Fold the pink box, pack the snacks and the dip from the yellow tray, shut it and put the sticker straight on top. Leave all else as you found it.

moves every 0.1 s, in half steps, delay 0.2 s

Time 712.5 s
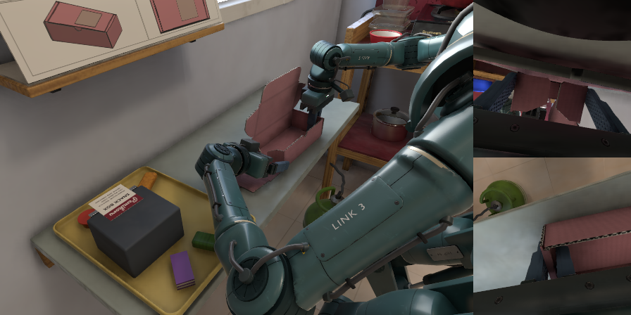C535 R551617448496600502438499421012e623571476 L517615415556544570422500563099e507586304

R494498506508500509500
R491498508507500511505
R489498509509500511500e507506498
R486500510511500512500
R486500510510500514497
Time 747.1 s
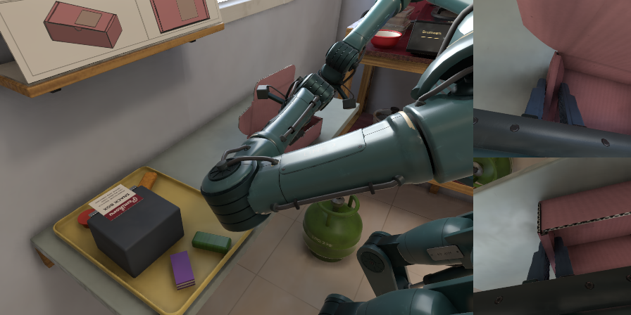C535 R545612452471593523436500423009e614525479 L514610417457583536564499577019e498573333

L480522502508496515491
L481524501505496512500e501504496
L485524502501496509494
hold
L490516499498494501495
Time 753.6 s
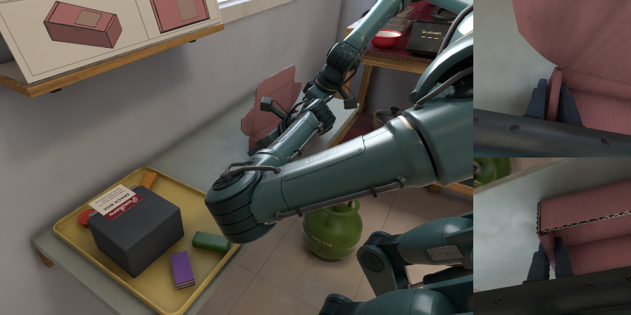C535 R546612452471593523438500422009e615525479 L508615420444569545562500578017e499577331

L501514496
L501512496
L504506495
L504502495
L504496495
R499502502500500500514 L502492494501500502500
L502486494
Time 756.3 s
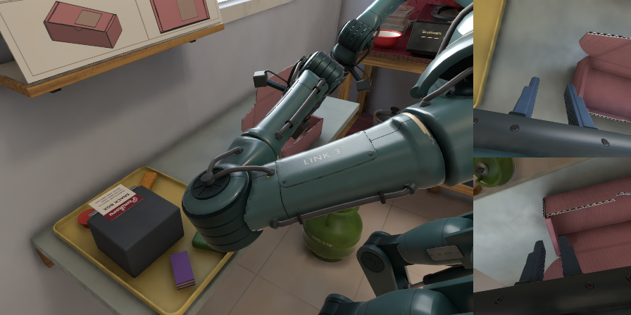C535 R550600449471593522438499421022e621518480 L512596398459586530558500582038e494567319

R513490521477512499500 L466498440491490489500
R513492525475514501500 L467500444493492489500
R517490526471514500505 L473500446495492490500
R517490526468514501500 L475500446496490493500
R517490526466516500500 L476504447496490493504
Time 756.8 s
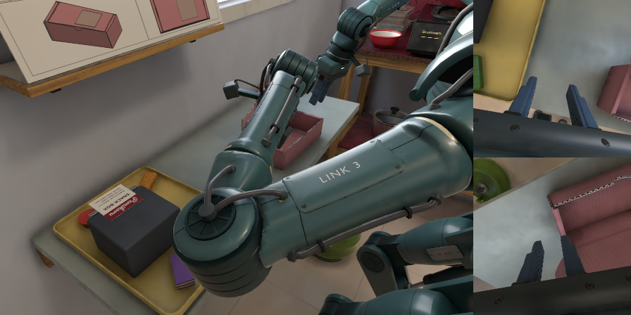C535 R553596454472596508431486429027e632520483 L502596381468593518550500587045e495561301

R519492527466518500500 L477510445496490493500
R519492527466518500500 L478512441496490493500
R519492527466516500500 L477514437496488493497
R517492526469514499503 L476514436496488493500
R516492524471514500500 L477514439496490493500
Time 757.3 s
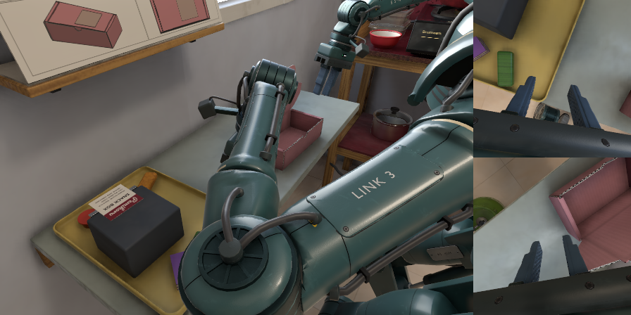C535 R558594461471594483422466448032e646526484 L496597366473596512542500591049e500554285

R513492521475512501500 L481512444498490493500
R511494518479510500500 L485512452497490495500
R510498514482508499500 L489512461499492496500
R507498511488508498500e509500499 L492510472499494498500
R505498506492504500504 L495508482
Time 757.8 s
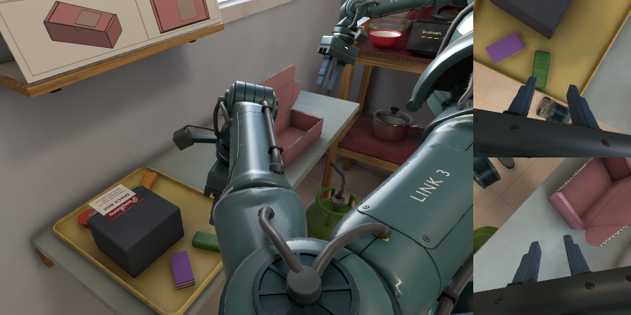C535 R561592467468588465417456466035e654531484 L491600352478597508533500594046e508544271

L497504491
R499502502498500499497
hold
R500500500
hold
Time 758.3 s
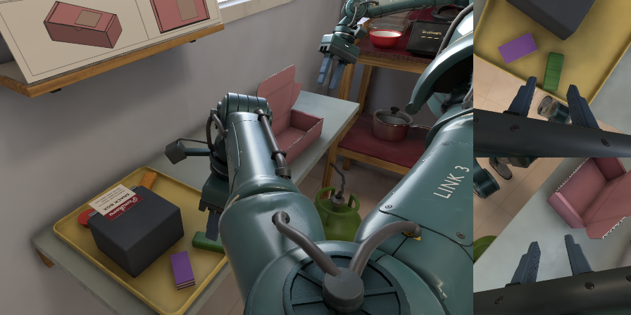C535 R563591469467585458415454474036e655531484 L489602346479598506530500595046e510541268

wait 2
L500506500
L498514501
L496524501501498498500
L493530502
L493536502498498499500
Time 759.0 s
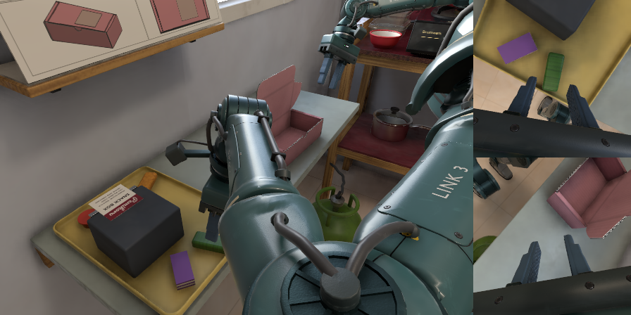C535 R563591469467585458415454473036e655531484 L489604346479598506530500595046e510542268

L493538504498498499500
L491534503501498498500
L493530502501498498503
L496522501500498500500
L498514501
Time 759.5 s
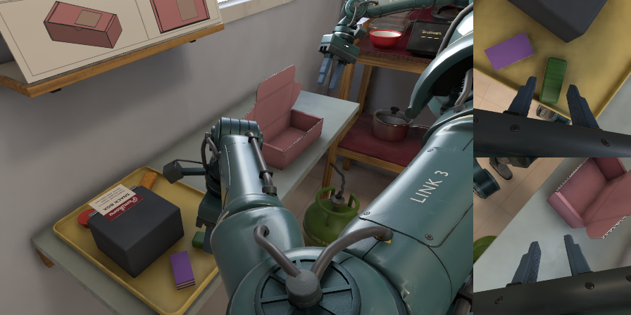C535 R563591469467585458415454474036e655531484 L487612347480598505528500596046e508545270

L498506499500500500497
hold
L500500500500500500497
hold
L500500500500500500497
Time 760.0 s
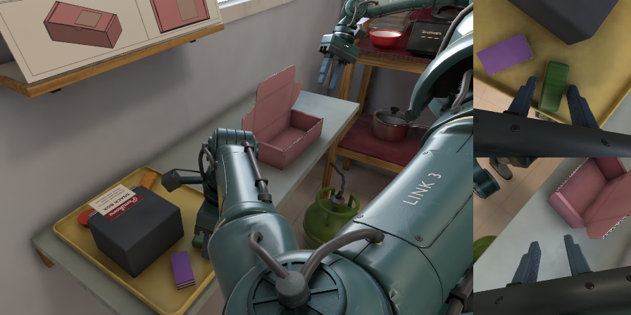C535 R563591469467585458415454473036e655531484 L486616347481598505527500596046e508547271

hold
L500500500500500500497
hold
hold
L500500500500500500497
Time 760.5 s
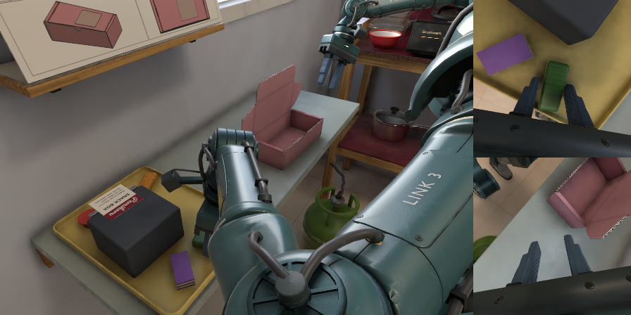C535 R563591469467585458415454473036e655531484 L486616347481598505527500596037e508547271

hold
L500500500500500500497
hold
L500500500500500500497
hold
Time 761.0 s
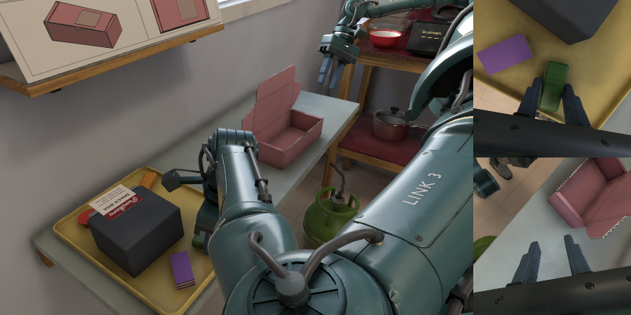C535 R563591469467585458415454473036e655531484 L486616347481598505527500596031e508547271

L500500500500500500497
hold
L500500500500500500497
hold
L500500500500500500497
L500500500500500500497
L500500500500500500497
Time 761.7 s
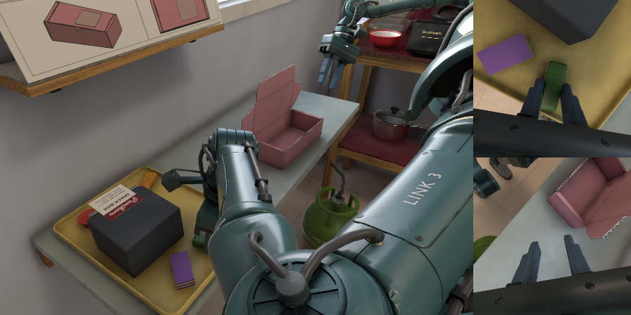C535 R563591469467585458415454473036e655531484 L486616347481598505527500596026e508547271

L500500500500500500497
L500500500500500500497
L500500500500500500497
L500500500500500500497
L500500500500500500497
L500500500500500500497
L500500500500500500497
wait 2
L500492500
L500484500
L499472502
L501464502
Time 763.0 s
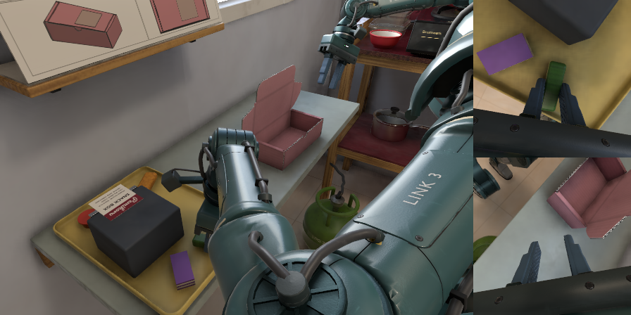C535 R563591469467585458415454473036e655531484 L486616347481598505527500596023e508547271

L501460502
L503462503
L503468505
L503474509
L510480522500504500500
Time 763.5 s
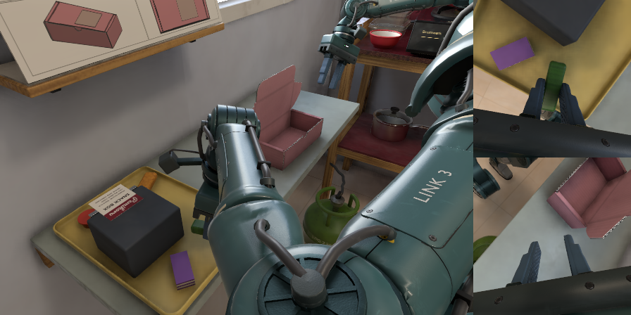C535 R563591469467585458415454473036e655531484 L486607348481598505527500596023e508545270

L518484537500506500500e478520531
L526484558500510500500
L532484573500512500500
L539486585500514500500
L541488592500514500500
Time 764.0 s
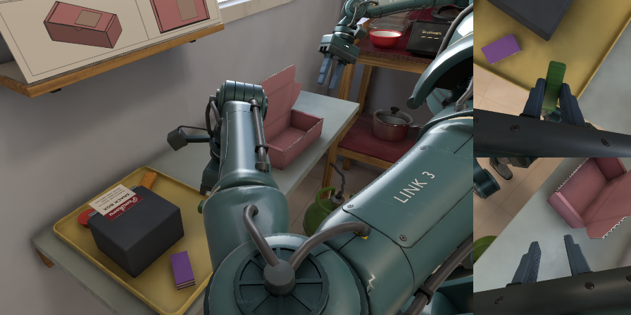C535 R563591469467585458415454473036e655531484 L490601356481598506531500595023e504549276

L541490592500516500500
L542492590500516500500
L543496586500514500500
L543498584500514500500e489518597
L545502585502514501500e490500593
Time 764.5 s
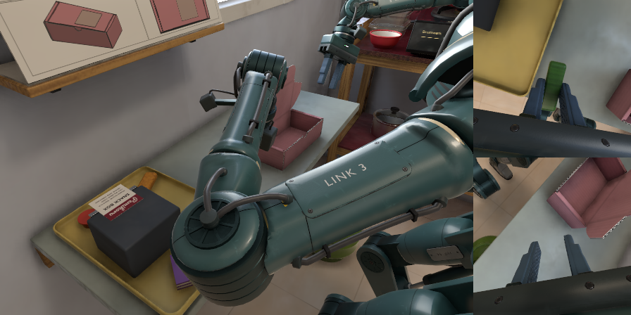C535 R563591469467585458415454473036e655531484 L499598377482598508543500590023e494561302

L547502585502514501500e494490594
L550506589500514500500
L552506589500514500500
L548506584502512501500
L540504575502510499500
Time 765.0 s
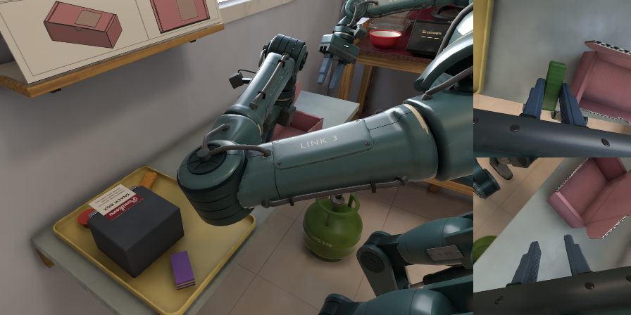C535 R563591469467585458415454473036e655531484 L513598402483598511555501583023e493562329

L531504557501508498500
L522502538500506500500
L511500518
hold
hold
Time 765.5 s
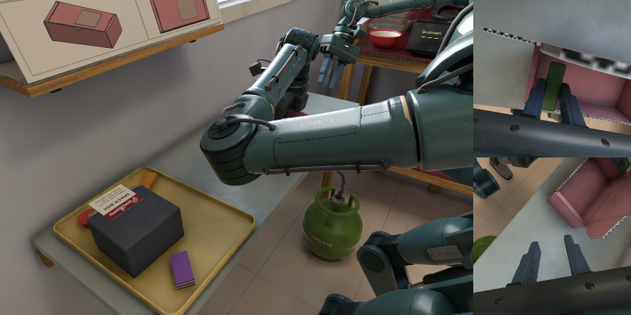C535 R563591469467585458415454473036e655531484 L523600419484598512562501578023e498564347

hold
hold
L498510499
L498520499e498502493
L496530501
L493538502
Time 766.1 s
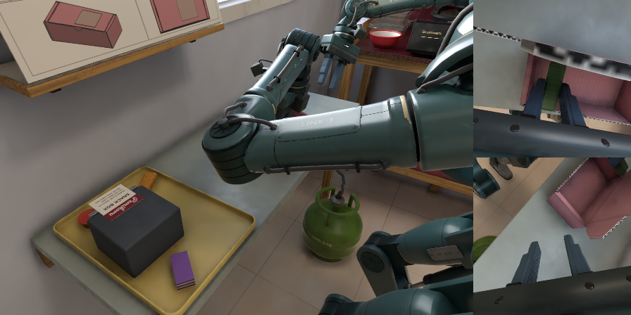C535 R563591469467585458415454473036e655531484 L523601420484598512562500578023e498564348

L494540500
L496538501
L497528503
L498524501
L498520501
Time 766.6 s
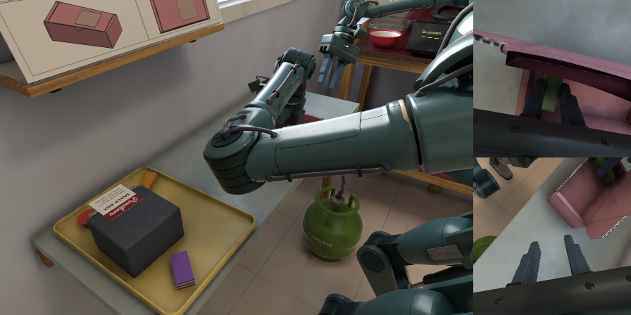C535 R563591469467585458415454473036e655531484 L522610420484598512562500578023e498568346

L496520501
L498516501
L498514499
L500510500
L499506502
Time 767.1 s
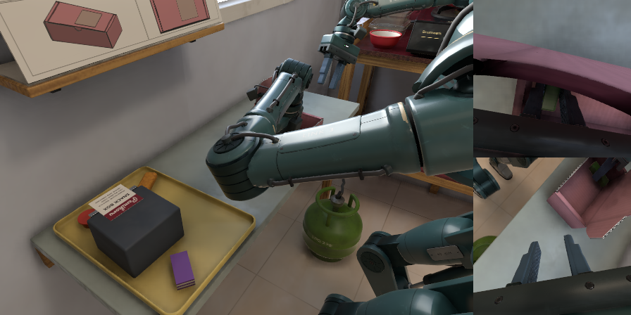C535 R563591469467585458415454474036e655531484 L521616421484598512562500578023e499570345

hold
L499504502500500500505
hold
L500502500500500500506
hold
hold
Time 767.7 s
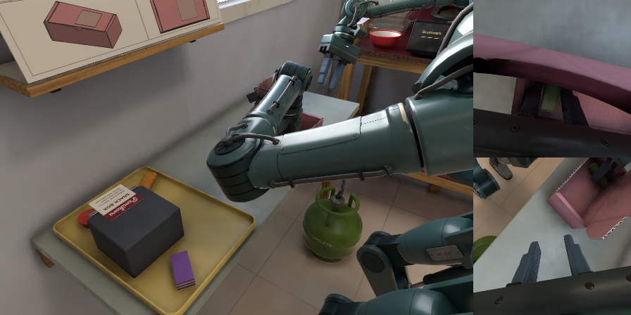C535 R563591469467585458415454473036e655531484 L521617421484598512562500578028e500571345

L500500500
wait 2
L500492500
L502484501
L502470501
L504462499
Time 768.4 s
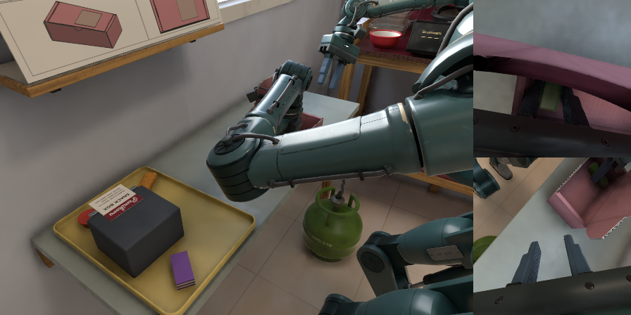C535 R563591469467585458415454473036e655531484 L521616421484598512562500578029e499570345

L505456497
L505454497
L506456495
L506460494e493476504
L505470491
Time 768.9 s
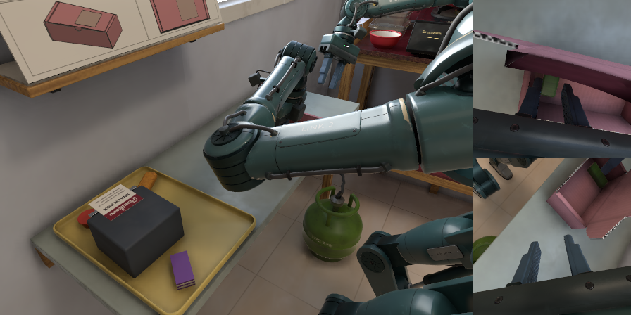C535 R563591469467585458415454473036e655531484 L522606420484598513562500578029e498567346

L500480487500502500503e490478493
L493488475500504500500
L483490459500506500505
L471492443500508500500
L462492432500512500505
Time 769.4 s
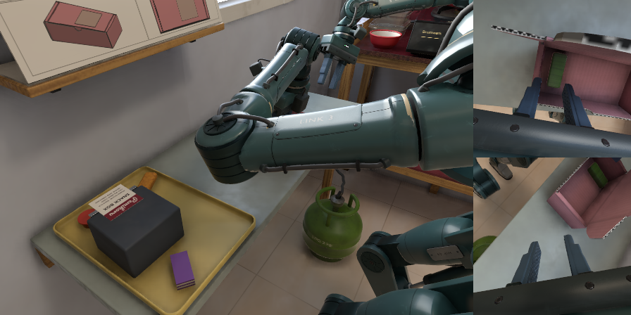C535 R563591469467585458415454474036e655531484 L522599417484598513563500577032e496562345

L455494420500514500500
L450494411498514499503
L447496407498516499500
L447496407500518500500e505470374
L449498405500516500500
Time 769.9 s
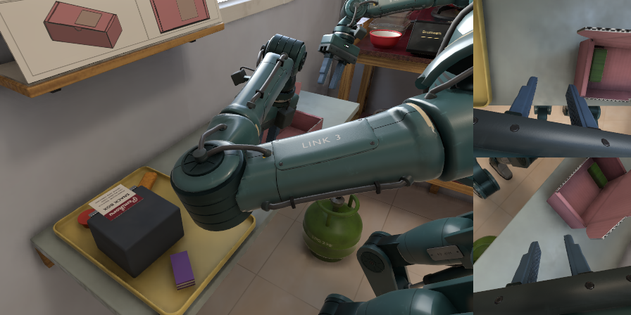C535 R563591469467585458415454474036e655531484 L511597395486598515572500569044e492559321

L453498408500516500500
L455502413498516499500
L456506418498514499505
L452510416500514500500
L450510411500516500500
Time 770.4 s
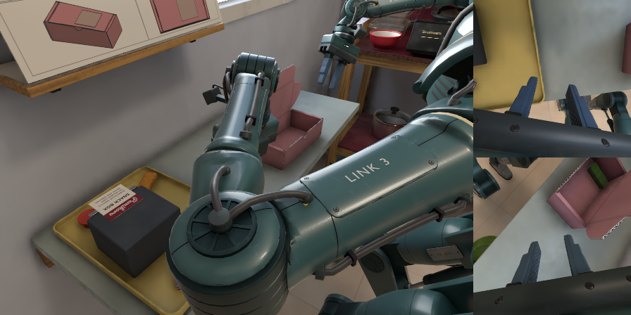C535 R563591469467585458415454474036e655531484 L499597373488598517581500558044e497551289

L448512409500518500500
L448516411500520500500
L450518411500518500500
L454518417500518500500
L461518428500516500503
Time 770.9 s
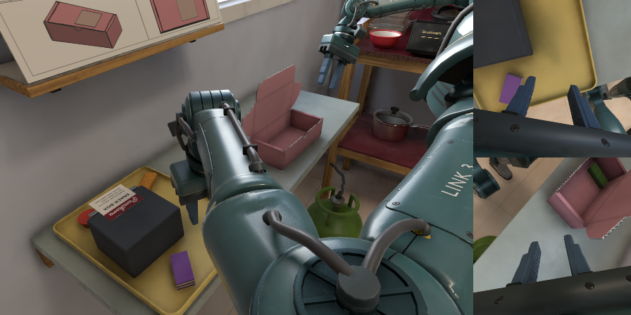C535 R563591469467585458415454474036e655531484 L484600347492598519590499543049e511540267

L468516440498512501500
L477510458498508501497
L485506473500506500500
L494504486
hold
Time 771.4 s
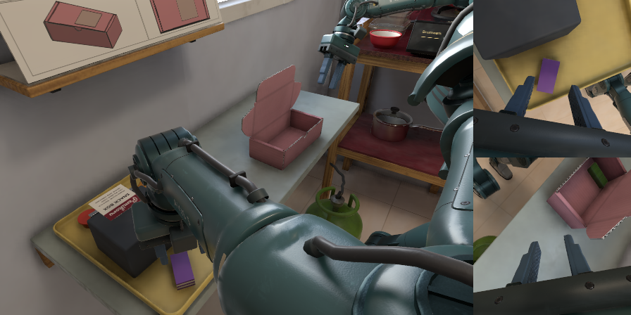C535 R563591469467585458415454474036e655531484 L476604332493598519594500533051e519533260

L500500500
hold
hold
L500500500500500500503
hold
L500500500500500500497
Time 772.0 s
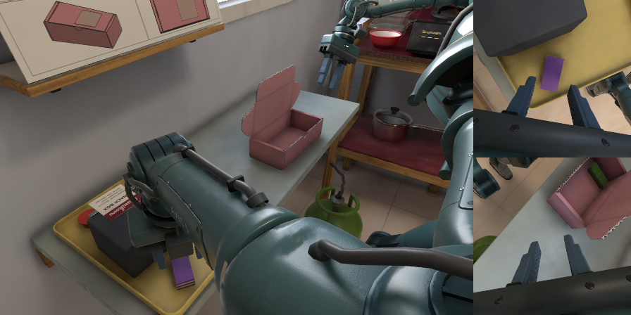C535 R563591469467585458415454474036e655531484 L475604330494598520595500532048e520532260

hold
L500500500500500500496
L499504502
L499510502
L499518504
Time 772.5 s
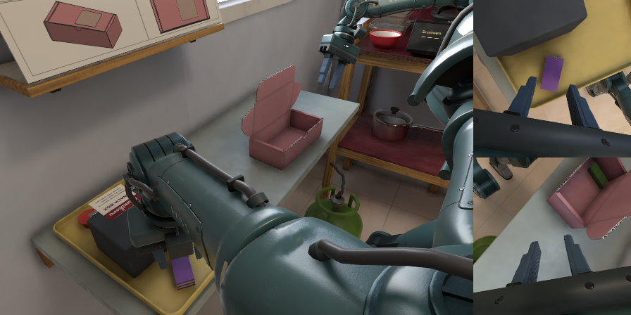C535 R563591469467585458415454473036e655531484 L475604330494598520595500532046e520532260

L498524508
L498528508
L496532505
L498530506
L498526506
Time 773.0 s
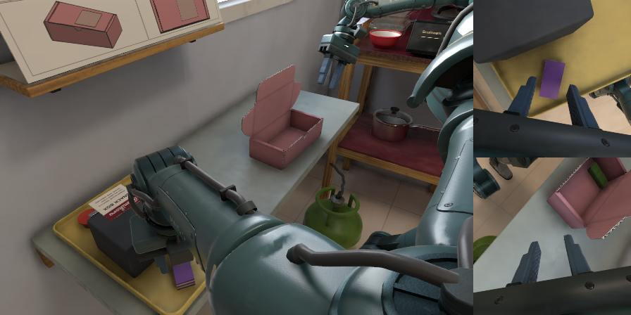C535 R563591469467585458415454473036e655531484 L475609332494598520595500532046e518534261

L499518504
L498510501
L498504501
L500502500
hold
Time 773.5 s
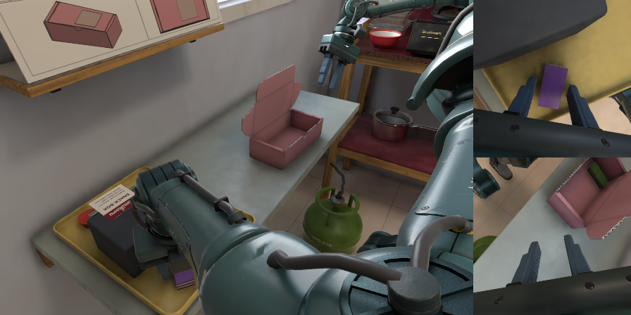C535 R563591469467585458415454473036e655531484 L474615333494598520595500532046e516536263

L500500500500500500497
hold
L500500500500500500497
hold
L500500500500500500497
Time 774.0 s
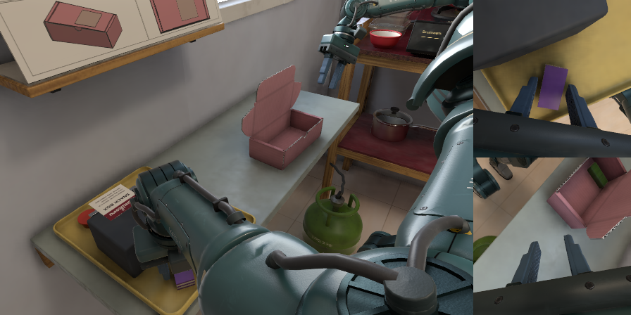C535 R563591469467585458415454473036e655531484 L474615333494598520595500532040e516536263

hold
L500500500500500500497
hold
L500500500500500500497
hold
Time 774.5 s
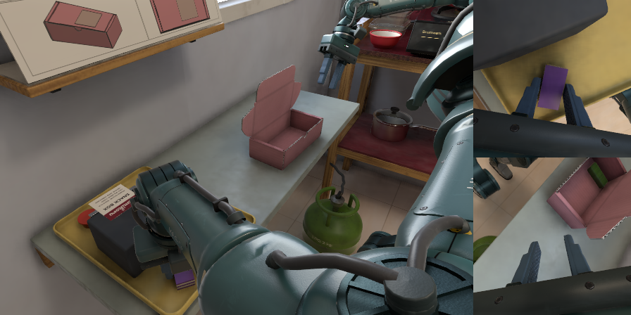C535 R563591469467585458415454473036e655531484 L474615333494598520595500532034e516536263

L500500500500500500497
hold
L500500500500500500497
hold
L500500500500500500497
hold
L500500500500500500497
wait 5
L500494500
L501488498
L502480501
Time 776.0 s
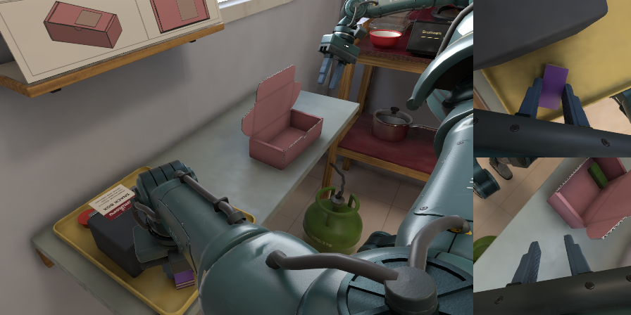C535 R563591469467585458415454473036e655531484 L474615333494598520595500532030e516536263

L502476501
L501470502
L502468501
L502468501
L502470501
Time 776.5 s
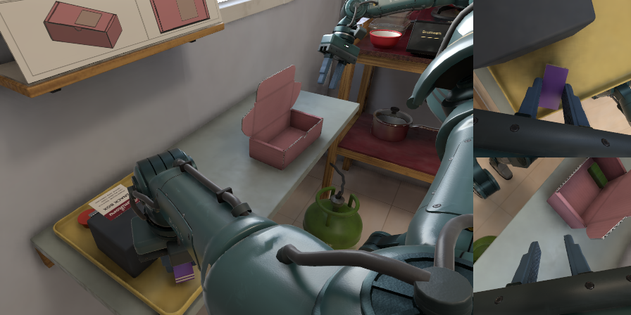C535 R563591469467585458415454473036e655531484 L475610333494598520595500532030e517535262

L503476503
L505482504
L507484511500498500500
L509486517500496500500
L515490527500494500500
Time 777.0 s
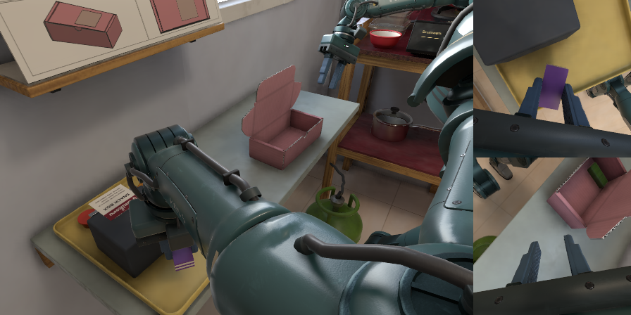C535 R563591469467585458415454473036e655531484 L475603333494598520595500532030e518533261

L522492538500492500500
L528490546500490500500
L530490551500490500500
L535490557500488500500
L538492562500488500500
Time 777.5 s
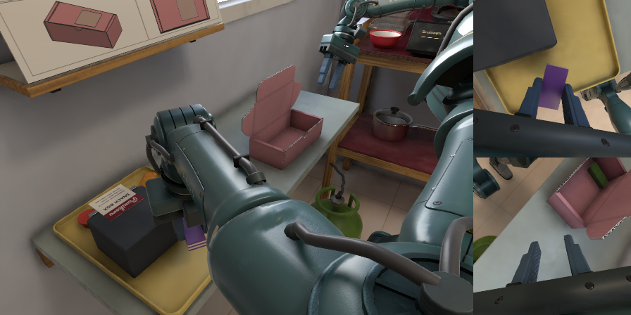C535 R563591469467585458415454473036e655531484 L479600340493598519593500537030e515536263

L541494565500486500500
L542494567500486500500e456532554
L542494569500486500500
L539494570500486500500
L540498569501486498500
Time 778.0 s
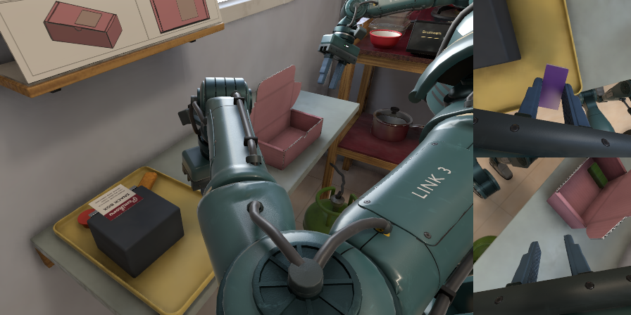C535 R563591469467585458415454473036e655531484 L489598356490598518588500547030e505544273

L538498568500488500500
L538498568500488500500
L539500572500488500500
L543502580500488500500
L547504587500488500500
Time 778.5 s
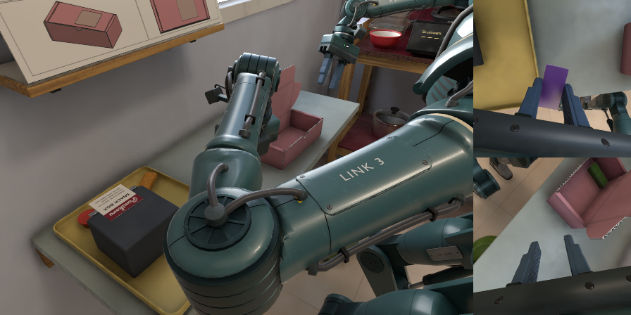C535 R563591469467585458415454473036e655531484 L501597377488598516581500559030e495553294

L552504591500486500500
L555502594502486501500
L554502596502486501500
L551504593500486500500
L547504587500488500500
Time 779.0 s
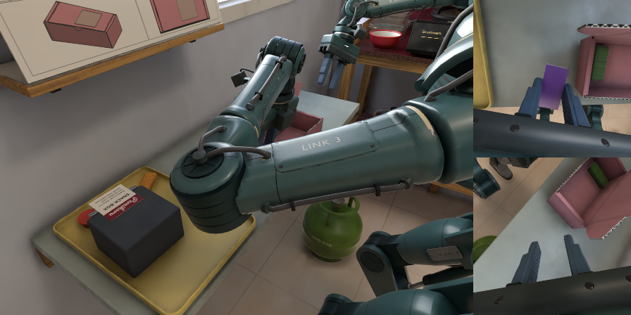C535 R563591469467585458415454473036e655531484 L513598400486598515573500568030e492560324

L542504582502490501500
L537504570502490501500e527496575
L530504559501492498500
L521502542501494498500
L515504526
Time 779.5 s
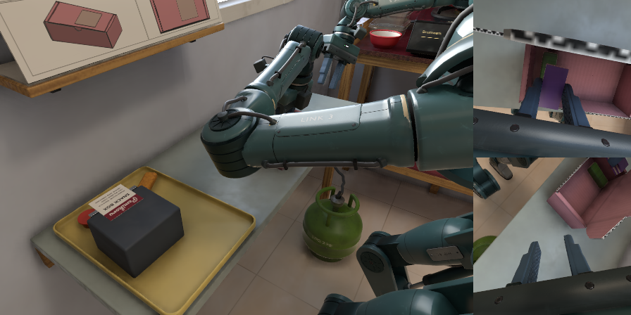C535 R563591469467585458415454473036e655531484 L525599422484598513565501576030e498562351

L507502512
L501500504502500501500
hold
hold
L500506500
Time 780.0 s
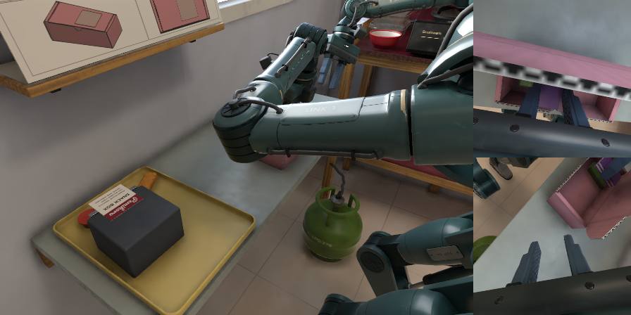C535 R563591469467585458415454473036e655531484 L529600429484598513563500578030e501562357

L498516499
L494526500
L494532500
L493534502
L495534503
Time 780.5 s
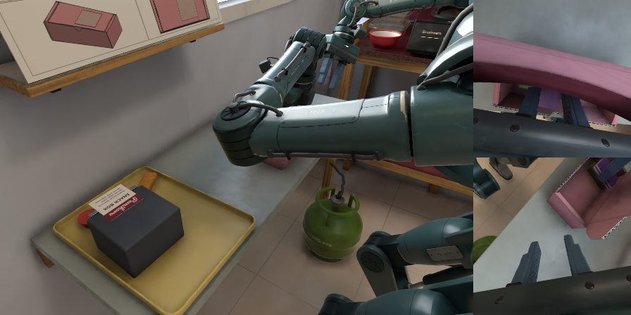C535 R563591469467585458415454473036e655531484 L528603429484598513563500578030e501563356

L495530503
L498526501
L498526501
L500526500
L500520500
